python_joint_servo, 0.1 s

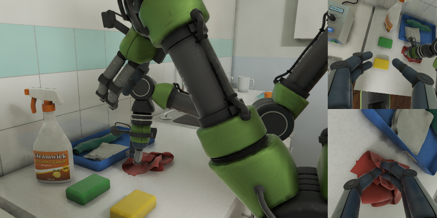R joints -5 23 84 13 -107 69, 645 -201 36, 31 -37 -87, 38 -79 47, 0, tips 0 -9 146, 12 5 148, -12 5 147. L joints -7 20 131 49 -104 113, 556 60 292, 54 -20 -82, -13 -98 15, 40, tips 0 29 146, 12 -28 146, -12 -28 147. Torso joints 694. Base. Camera 325 497 381, 30 -92 -24, -95 -31 1
right.servo_j([-0.091, 0.410, 1.472, 0.235, -1.859, 1.212])
right.gripper.move(0.000)
right.move_thumb(0.000, -0.009, 0.146)
right.move_index(0.012, 0.005, 0.148)
right.move_middle(-0.012, 0.005, 0.147)
left.servo_j([-0.129, 0.346, 2.282, 0.857, -1.823, 1.974])
left.gripper.move(0.040)
left.move_thumb(0.000, 0.029, 0.146)
left.move_index(0.012, -0.028, 0.146)
left.move_middle(-0.012, -0.028, 0.147)
torso.move(0.694)
base.move(0.000, 0.000, 0.000)

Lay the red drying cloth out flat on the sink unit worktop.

right.servo_j([-0.092, 0.409, 1.551, 0.242, -1.921, 1.235])
right.move_thumb(0.000, 0.003, 0.141)
right.move_index(0.012, -0.005, 0.143)
right.move_middle(-0.012, -0.004, 0.143)
left.servo_j([-0.129, 0.346, 2.283, 0.856, -1.823, 1.974])
